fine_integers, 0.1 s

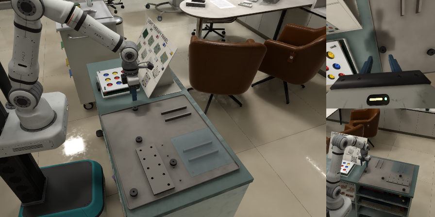R 517 -41 94, 0 0 -100, 9 -100 0, 47. Base. Camera 452 -918 781, 18 73 -66, 97 -22 1
51750,-4075,9419,31365,1357,5,4657,0,0,0

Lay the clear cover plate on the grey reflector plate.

53439,-9230,9095,31375,1083,2,4657,1,4,0
